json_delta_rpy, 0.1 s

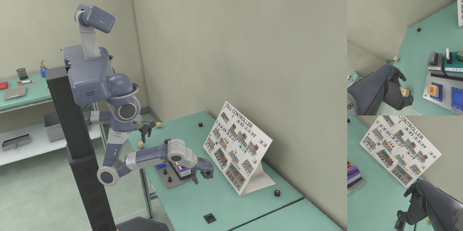R 329 -319 144, 0 0 -100, 100 9 0, 26, tips 15 19 124, 15 75 126, 6 43 74, -10 40 66, -21 39 60. L 231 179 97, -8 9 -99, -70 -71 0, 27, tips 15 -18 124, 15 -76 125, 6 -43 74, -10 -41 64, -21 -39 57. Base. Camera -68 -1170 986, 29 82 -49, 92 -38 -9

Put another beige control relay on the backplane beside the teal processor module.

{"left": {"position": {"x": -2.7, "y": 9.7, "z": -1.3}, "rotation": {"roll": 0.7, "pitch": 1.0, "yaw": 7.0}, "little": {"little_x": 0.2, "little_y": -0.5, "little_z": 1.3}}}
